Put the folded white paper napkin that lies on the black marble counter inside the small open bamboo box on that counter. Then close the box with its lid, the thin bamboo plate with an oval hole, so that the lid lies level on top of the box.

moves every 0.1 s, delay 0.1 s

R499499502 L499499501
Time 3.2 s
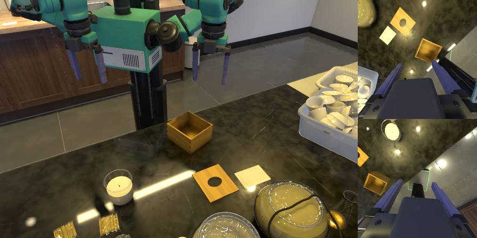C538 R430595421500600500405500532080e376549467 L523598424500600500405500531080e543552494

L502504499500498500500
L508512494500495500490
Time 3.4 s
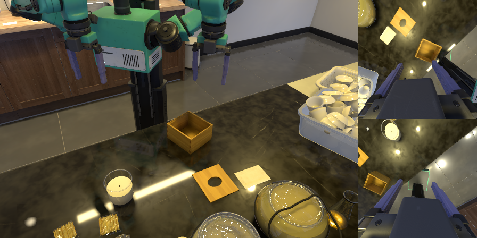C538 R430595422500600500405500532080e376549467 L523599423500600500405500530080e543552494

L514522488500492500500
L520531483500490500484
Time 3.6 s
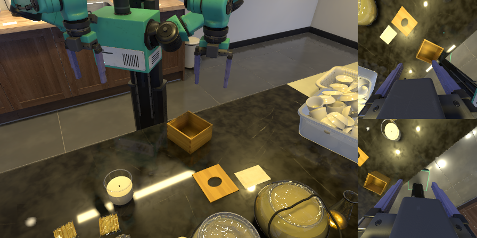C538 R430595422500600500405500532080e376549467 L526603421500600501403500525075e544552492

L523536479499488500500
L523538477499486499493
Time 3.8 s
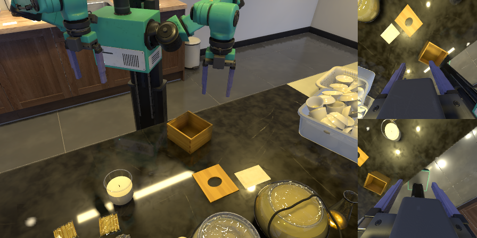C538 R430595422500600500405500531080e376549467 L531611416499600501401499517064e544553489

L523538477499486499500
L523538478499486499493
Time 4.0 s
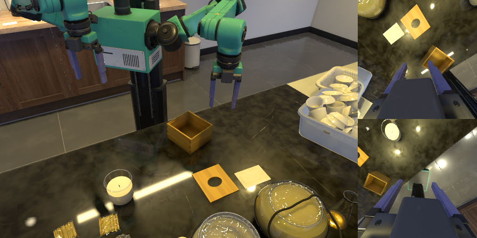C538 R431595422500600500405500531080e376549467 L536619411499600501400499506057e545554484

L523538478499486499500
L523539477499486499495
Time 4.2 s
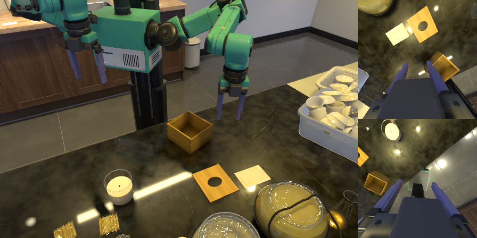C538 R430595422500600500405500531080e376549467 L541628406500600501400500496050e546557479

L524540476499486499500
L524541476498486499500
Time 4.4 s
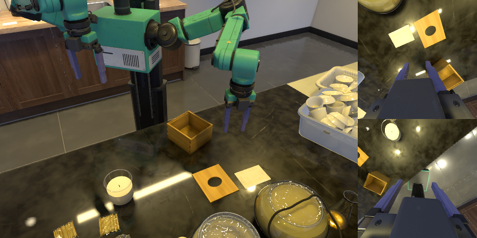C538 R430595422500600500405500531080e376549467 L546636400499600501401500486045e547562473

L524541476498487499500
L523540477499487499500
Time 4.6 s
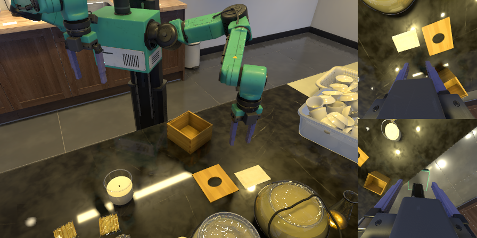C538 R431595422500600500405500531080e376549467 L551645395499600501403500476045e548568468

L521537479499488499500
L519533482499490499500
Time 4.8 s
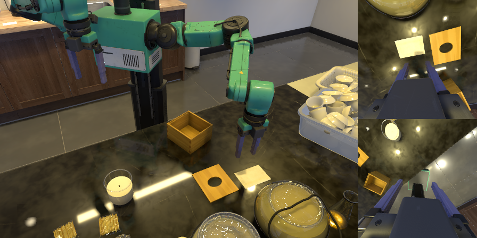C538 R431595422500600500405500531080e376549467 L556654390499600501405500468045e548577463

L515526486499494499500
L511520490499497499500
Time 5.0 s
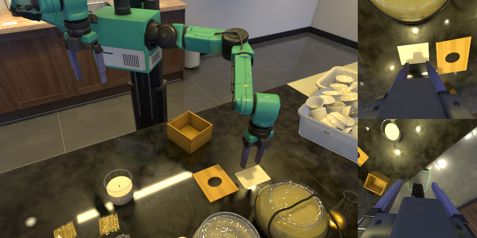C538 R431595421500600500405500531080e376549467 L559660387499600501407500463045e547585459

L507512494
hold
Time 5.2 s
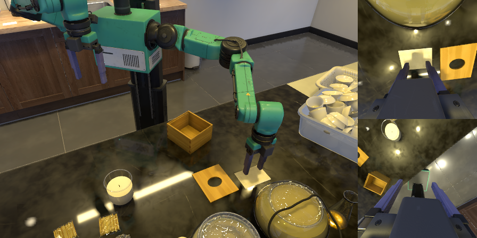C538 R431595422500600500405500531080e376549467 L561663385499600501407500462045e545589457

hold
hold
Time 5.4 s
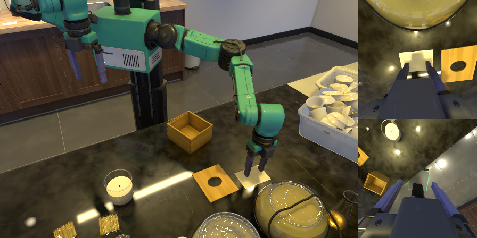C538 R430595422500600500405500531080e376549467 L561663385500600501407500462045e545589457

L499499502
hold
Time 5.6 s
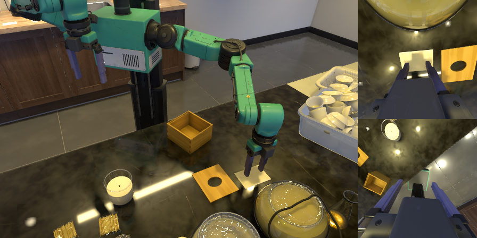C538 R430595422500600500405500531080e376549467 L561663385500600501407500462045e545589458

L499501501
L500507502499500500500
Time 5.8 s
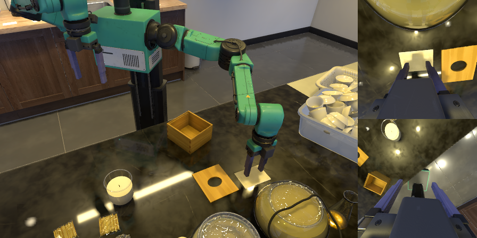C538 R430595422500600500405500531080e376549467 L561663385500600501407500462045e545589457

L500513503
L500512504
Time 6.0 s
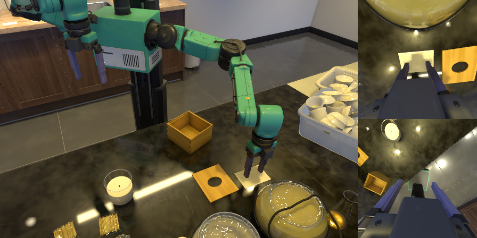C538 R430595422500600500405500531080e376549467 L561666386500600500407500462045e545590458

L500509503499500499496
L500504502
